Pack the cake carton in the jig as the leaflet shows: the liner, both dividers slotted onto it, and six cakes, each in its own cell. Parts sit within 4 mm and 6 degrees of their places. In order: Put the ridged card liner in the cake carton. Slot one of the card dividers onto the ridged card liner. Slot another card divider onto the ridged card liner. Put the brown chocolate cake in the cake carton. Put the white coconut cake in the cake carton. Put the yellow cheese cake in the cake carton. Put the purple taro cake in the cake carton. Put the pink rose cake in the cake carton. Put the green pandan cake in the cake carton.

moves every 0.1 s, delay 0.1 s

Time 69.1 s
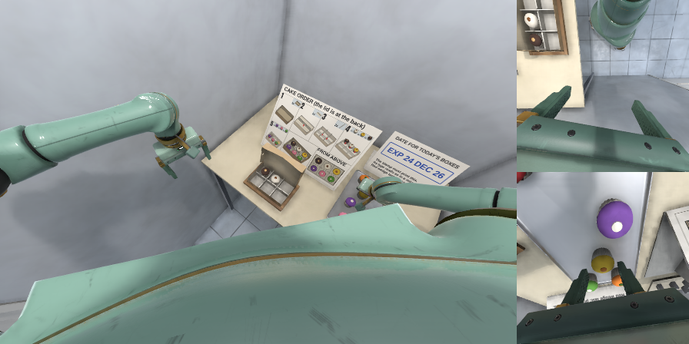C562 R615671317528590534423500564052e628566263 L447621322503600495419499441110e389555279

hold
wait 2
R500500500
R499501500500500500485
hold
hold
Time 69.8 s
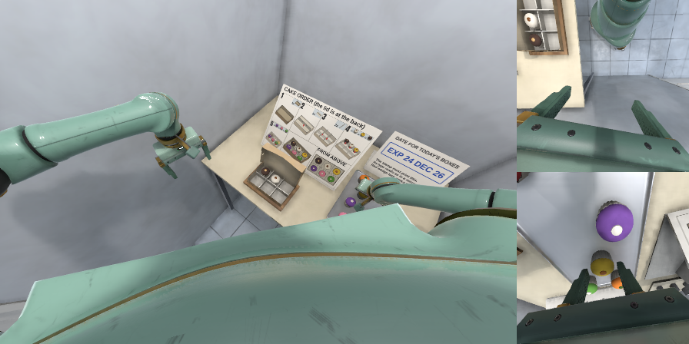C562 R615672317528590534423500564039e627566263 L447621322503600495419499441110e389555279

hold
R500498500
R500490500
R497480499
R485472498
R471468497
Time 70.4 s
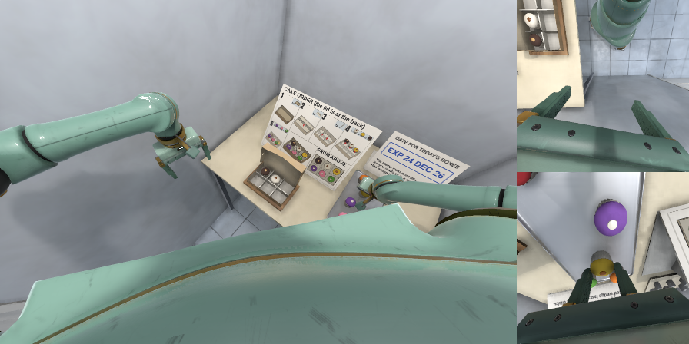C562 R613665317528590534423500564039e629562263 L447621322503600495419499441110e389555279

R458470496
R449475496
R445482495
R443487495
R442492493e477540505
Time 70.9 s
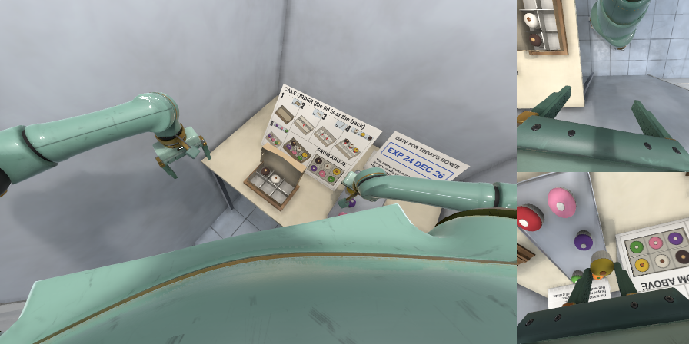C562 R587653315528590534423500564039e626569264 L447621322503600495419499441110e389555279

R441494492
R440495491
R441494492
R443494494
R444495497e452538503
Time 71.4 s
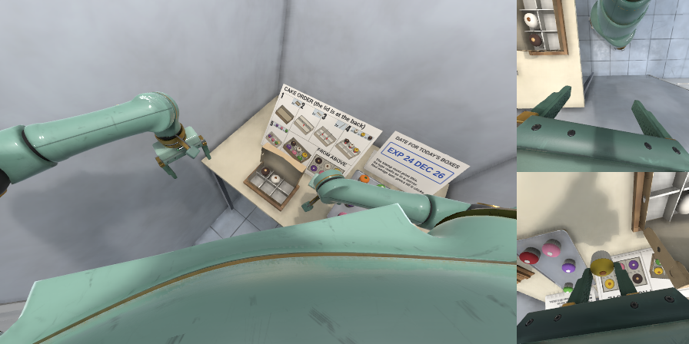C562 R557650311528590534423500564039e607592265 L447621322503600495419499441110e389555279

R444497503e448533507
R446498510e444530505
R455503520e448523505
R467511527e461511514
R482521529e480499522
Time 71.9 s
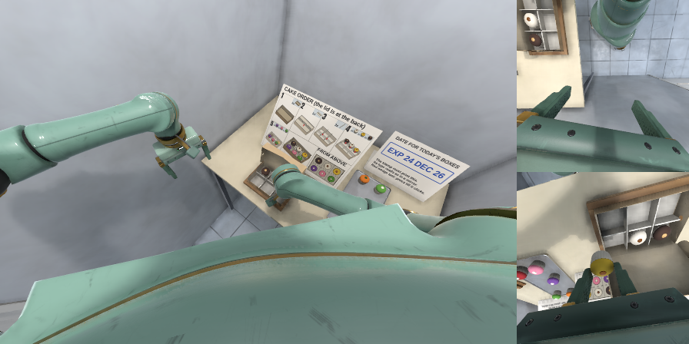C561 R534651317529590534423501564039e585604267 L447621322503600495419499441110e390555279

R495528527
R503525519
R505517510
R505508504
R503504501500500501500
